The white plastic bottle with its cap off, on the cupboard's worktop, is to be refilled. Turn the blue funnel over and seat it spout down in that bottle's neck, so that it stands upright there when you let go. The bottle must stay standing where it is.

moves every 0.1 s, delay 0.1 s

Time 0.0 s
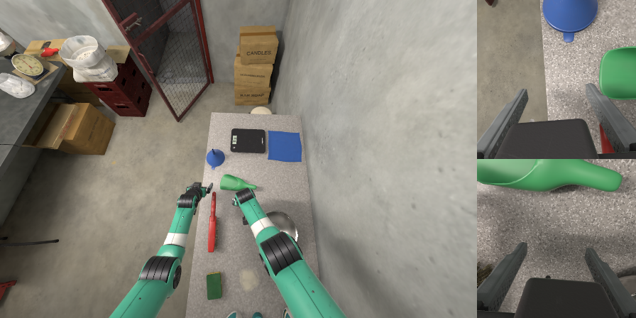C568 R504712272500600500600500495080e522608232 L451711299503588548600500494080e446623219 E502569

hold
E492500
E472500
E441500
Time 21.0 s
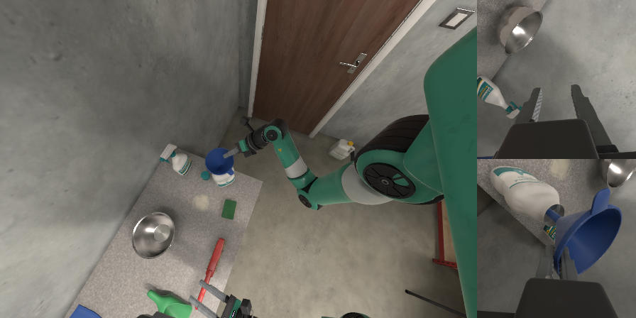C569 R486652311435576498434441454007e561628270 L464657196411516543459432439040e570618185 E425569

R500506500
R500500500
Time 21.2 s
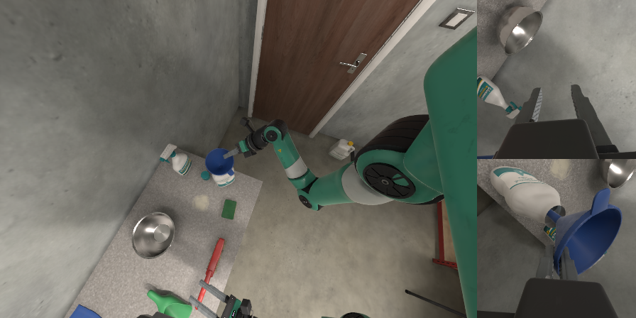C569 R486653311434575497434441454007e561628269 L464657196411516543459432439040e570618185 E425569

hold
hold
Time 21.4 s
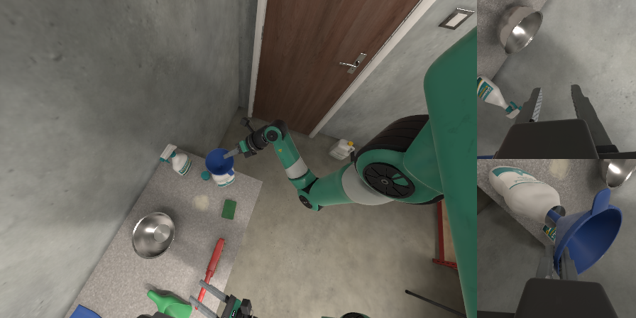C569 R486653311434575497434440454007e561628269 L464658196411516543459432439040e570618185 E425569

hold
hold
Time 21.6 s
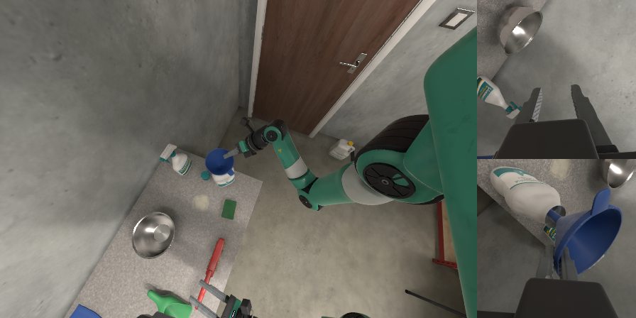C569 R486653311435576498434441454007e561628270 L464657196411516543459432439040e570618185 E425569

hold
R500500501500500500517
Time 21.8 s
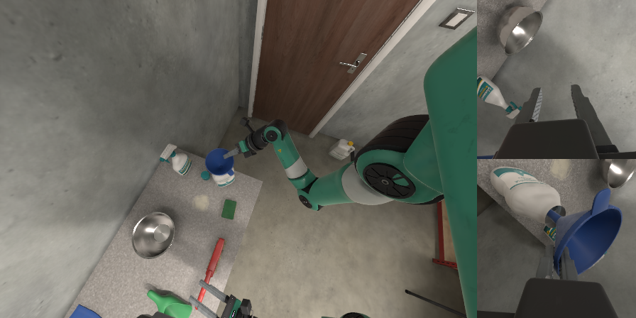C569 R486653311435576498434441454007e561628270 L464657196411516543459432439040e570618185 E425569

hold
hold
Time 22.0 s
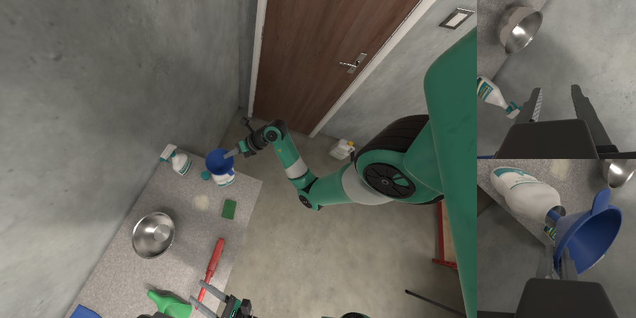C569 R486653311435576498434441454012e561628270 L464657196411516543459432439040e570618185 E425569

hold
R501499500
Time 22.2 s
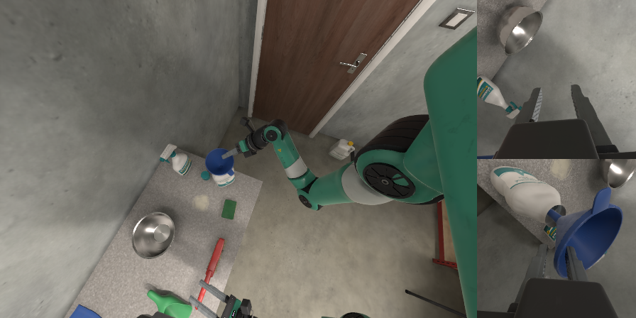C569 R486653312435576498434441454024e561628270 L464657196411516543459432439040e570618185 E425569

R504495500
R510490500
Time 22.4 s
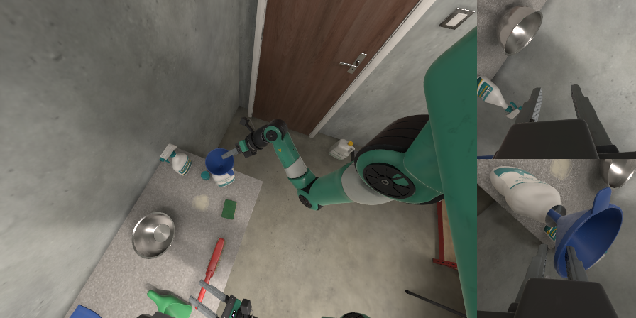C569 R486653312435576498434441454024e561628270 L464657196411516543459432439040e570618185 E425569

R518483501500500501500
R526478502500500504500
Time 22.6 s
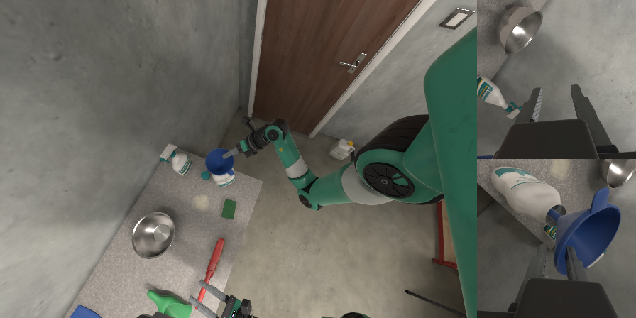C569 R488651312434575498434441454024e561628269 L464657196411516543459432439040e570618185 E425569

R533477505499500510500
R539479508499500516500
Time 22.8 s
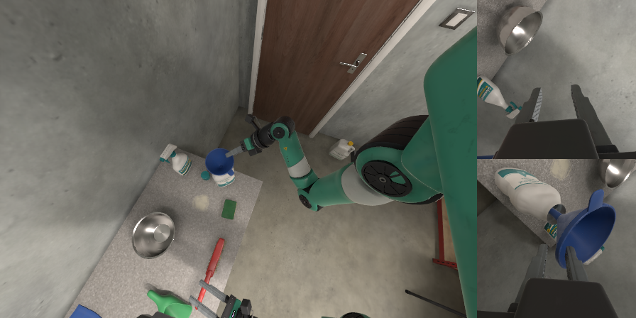C569 R493647312432574498435439454024e562628267 L464657196411516543459432439040e570618185 E425569

R540484509499500518500
R537489509500500517500
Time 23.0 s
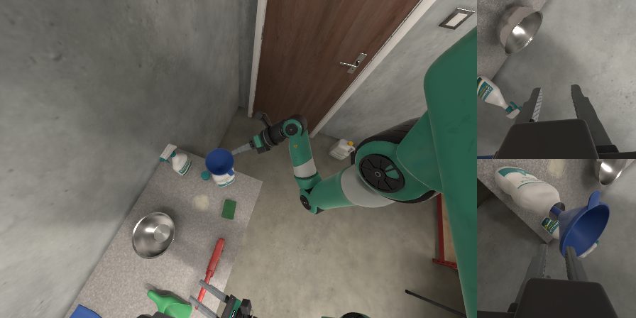C569 R500643314426567497442433455024e562627264 L464657196411516543459432439040e570618185 E425569

R529493508500500514500
R522497507500500510500
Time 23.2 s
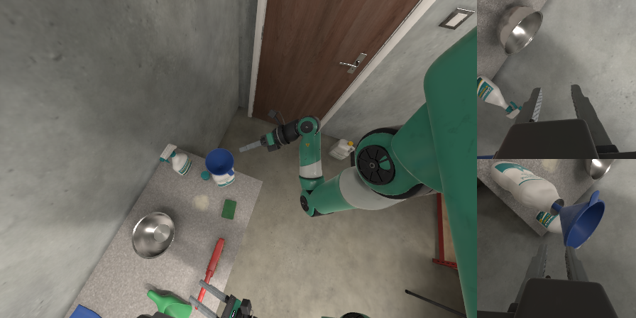C569 R506641315419559497449427455024e561627263 L464657196411516543459432439040e570618185 E425569

R513498505500500506500
hold
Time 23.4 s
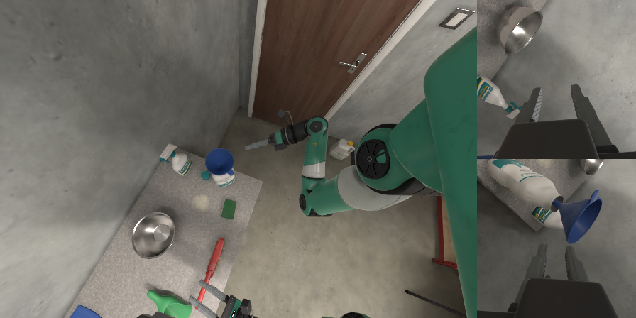C569 R509641316416554497453424455024e560627263 L464657196411516543459432439040e570618185 E425569

hold
hold
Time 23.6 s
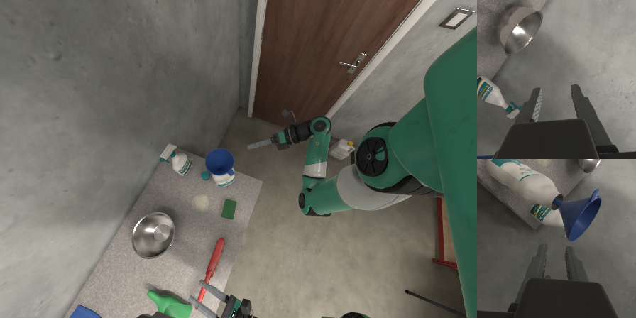C569 R510640317415553497454424455024e560627263 L464657196411516543459432439040e570618185 E425569

hold
hold
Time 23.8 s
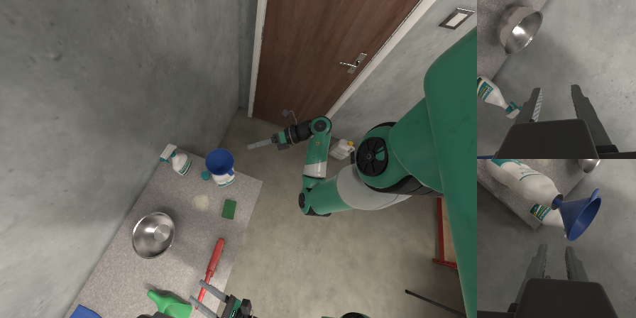C569 R510640317415553497454424455024e560627263 L464657196411516543459432439040e570618185 E425569

hold
hold
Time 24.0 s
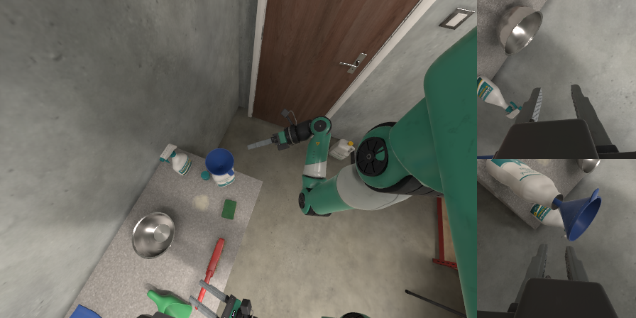C569 R510640317415553497454424455024e560627263 L464657196411516543459432439040e570618185 E425569

hold
hold
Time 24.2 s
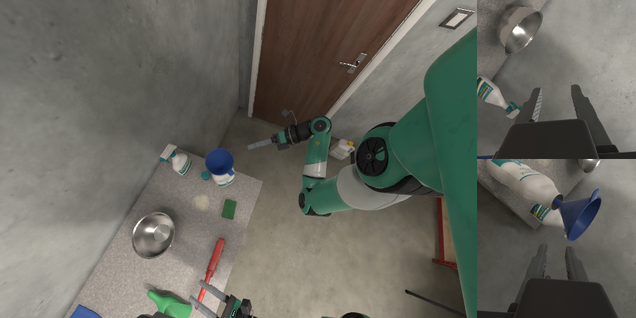C569 R510640317415553497454424455024e560627263 L464657196411516543459432439040e570618185 E425569

hold
hold
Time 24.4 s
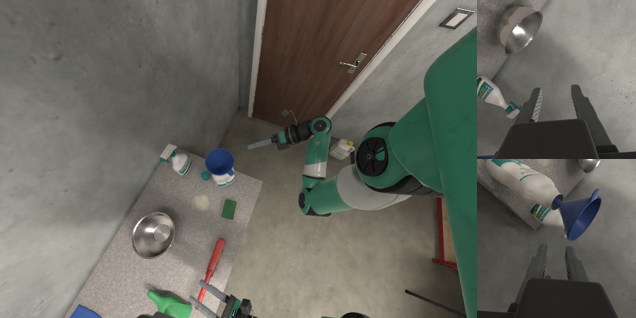C569 R510640317415553497454424455024e560627263 L464657196411516543459432439040e570618185 E425569

done
